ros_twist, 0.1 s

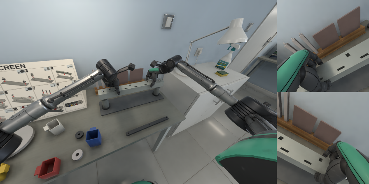R 614 -317 134, 0 17 -98, 100 3 0, 26, tips 15 17 124, 16 72 126, 6 45 63, -10 43 56, -22 42 51. L 607 -98 133, 1 -17 -98, -100 -3 0, 26, tips 15 -18 124, 15 -73 125, 6 -45 63, -10 -42 56, -21 -41 51. Base. Head -22 30. Camera 174 -34 493, 68 -32 -66, -37 -93 8

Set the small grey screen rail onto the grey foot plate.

right_twist: {linear: {x: 0.007, y: -0.005, z: -0.028}, angular: {x: 0.00, y: 0.00, z: 0.00}}
right_gripper: {position: 0.011}
right_thumb: {thumb_x: 0.000, thumb_y: 0.000, thumb_z: 0.000}
right_index: {index_x: 0.000, index_y: 0.000, index_z: 0.000}
right_middle: {middle_x: 0.000, middle_y: 0.000, middle_z: 0.000}
right_ring: {ring_x: 0.000, ring_y: 0.000, ring_z: 0.000}
right_little: {little_x: 0.000, little_y: 0.000, little_z: 0.000}
left_twist: {linear: {x: -0.002, y: 0.000, z: -0.018}, angular: {x: 0.00, y: 0.00, z: 0.00}}
left_gripper: {position: 0.011}
left_thumb: {thumb_x: 0.000, thumb_y: 0.000, thumb_z: 0.000}
left_index: {index_x: 0.000, index_y: 0.000, index_z: 0.000}
left_middle: {middle_x: 0.000, middle_y: 0.000, middle_z: 0.000}
left_ring: {ring_x: 0.000, ring_y: 0.000, ring_z: 0.000}
left_little: {little_x: 0.000, little_y: 0.000, little_z: 0.000}
cmd_vel: {linear: {x: 0.000, y: 0.000}, angular: {z: 0.00}}
head: {pan: 0.00, tilt: 0.00}
